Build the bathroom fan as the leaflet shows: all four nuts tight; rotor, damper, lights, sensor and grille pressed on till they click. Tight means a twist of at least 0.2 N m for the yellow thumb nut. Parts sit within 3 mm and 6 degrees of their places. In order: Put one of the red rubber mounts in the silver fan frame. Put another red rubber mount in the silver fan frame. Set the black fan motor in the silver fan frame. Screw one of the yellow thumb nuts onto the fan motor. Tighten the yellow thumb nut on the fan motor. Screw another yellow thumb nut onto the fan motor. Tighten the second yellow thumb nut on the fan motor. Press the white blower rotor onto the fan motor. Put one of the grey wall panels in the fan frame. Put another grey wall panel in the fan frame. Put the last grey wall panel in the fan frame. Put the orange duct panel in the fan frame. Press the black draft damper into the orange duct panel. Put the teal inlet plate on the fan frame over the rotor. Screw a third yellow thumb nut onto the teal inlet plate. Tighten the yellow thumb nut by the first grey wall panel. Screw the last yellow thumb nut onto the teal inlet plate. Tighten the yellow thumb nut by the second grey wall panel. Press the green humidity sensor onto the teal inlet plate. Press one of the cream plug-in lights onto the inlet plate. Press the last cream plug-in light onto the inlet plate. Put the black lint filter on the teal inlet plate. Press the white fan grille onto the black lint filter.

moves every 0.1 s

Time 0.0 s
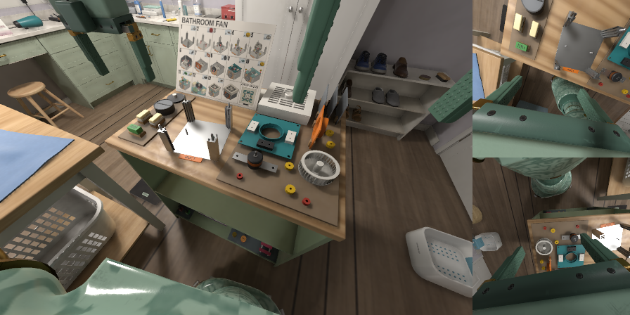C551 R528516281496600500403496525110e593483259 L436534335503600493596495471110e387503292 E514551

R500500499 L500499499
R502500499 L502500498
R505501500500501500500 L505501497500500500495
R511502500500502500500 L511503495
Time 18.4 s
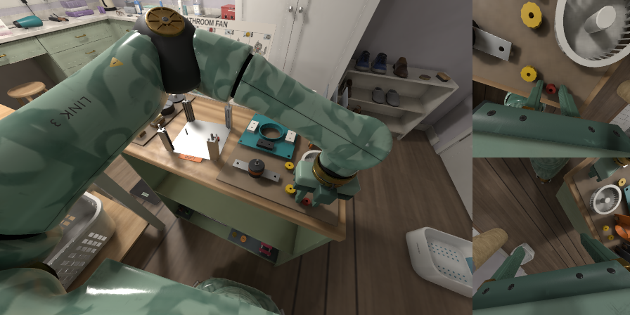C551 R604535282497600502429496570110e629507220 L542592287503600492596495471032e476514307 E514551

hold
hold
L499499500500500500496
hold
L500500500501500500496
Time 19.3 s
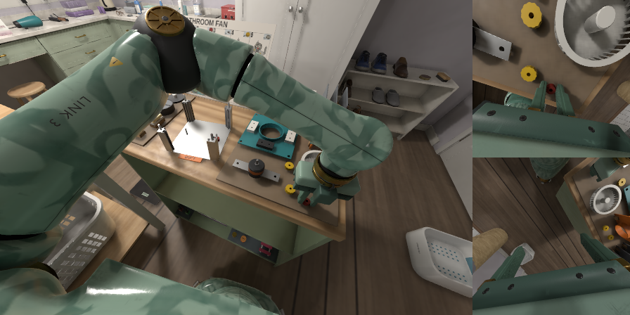C551 R604535282497600502429496570110e629507220 L542592287503600493596495471020e476514307 E514551

hold
L500500499500500500496
hold
L500500499500500500496
L500500499500500500505
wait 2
L500496500
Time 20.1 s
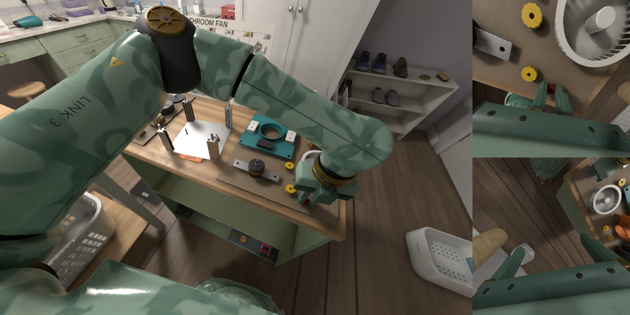C551 R604535282497600502429496570110e629507220 L542592287502600493596496471017e477514307 E514551

L500492500
L500484500
L498477500
L496469502
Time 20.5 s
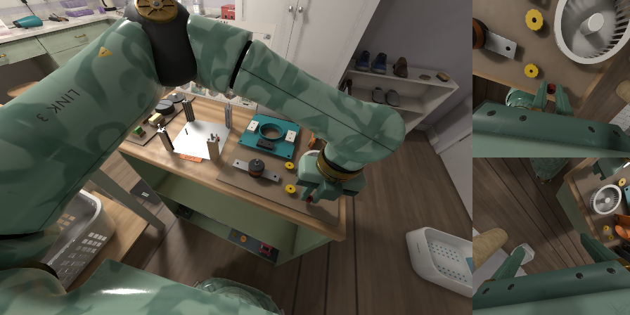C551 R604535282497600502429496570110e629507220 L542586287503600493596495471017e475510307 E514551

L493463505
L486461509
L479462512
L474466515
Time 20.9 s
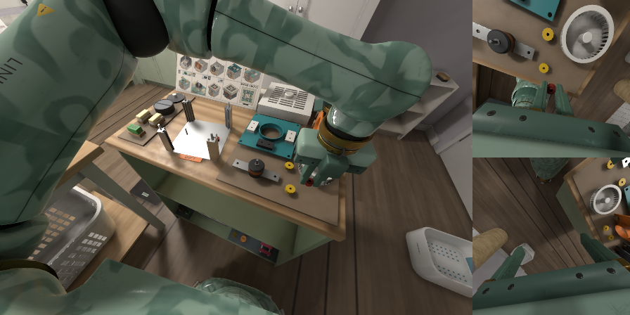C551 R604535282497600502429496570110e629507220 L536571291503600493596495471017e467501307 E514551

L470470517
L465475520e463490507
L463479522
L462484524
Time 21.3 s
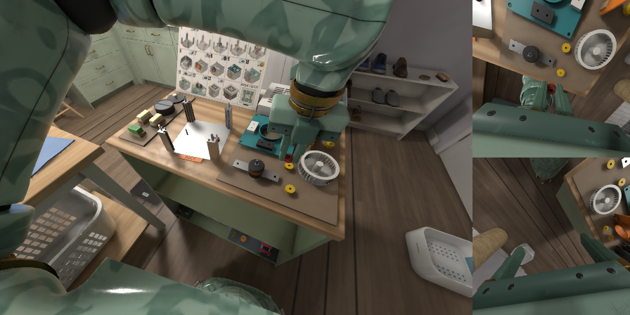C551 R604535282497600502429496570110e629507220 L525561298503600493596495471017e452496310 E514551

L463490525
L463495527
L462498529
L462500529
